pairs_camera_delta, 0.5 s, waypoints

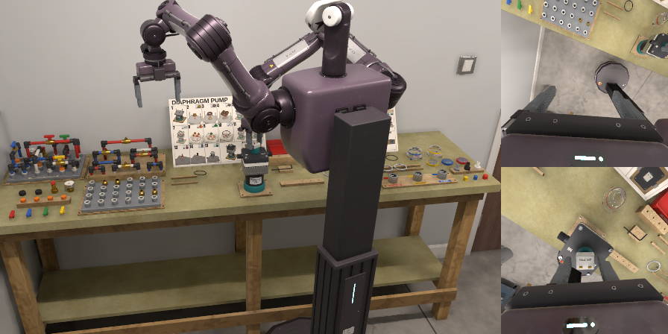R 16 -91 1923, 0 87 49, 64 -37 67, 50. L -286 -209 1542, 0 88 48, 91 -20 36, 110. Base. Camera 1064, 0 -87 -49

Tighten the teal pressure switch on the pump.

R: position x=+0 y=+0 z=-1 rotation rx=+0.2 ry=-56.3 rz=-31.4 | L: position x=+0 y=+0 z=-1 rotation rx=+0.0 ry=-0.1 rz=+0.0 | base forward=+0 left=+0 turn_left=+0.0
